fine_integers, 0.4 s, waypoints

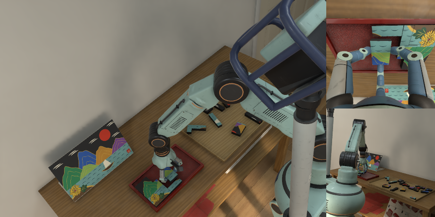R 401 338 49, 0 0 -100, 49 87 0, 48, tips 0 -32 147, 28 17 147, -27 15 146. Base. Camera -226 748 1221, 56 -40 -73, -69 -71 -13
40120,33801,4945,8018,30344,-30,4776,0,-3201,14665,2770,1665,14667,-2723,1545,14628,0,0,0

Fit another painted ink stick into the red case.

40184,33849,4373,8044,30533,72,3311,0,-2875,14501,2370,1265,14467,-2377,1312,14527,8,15,4
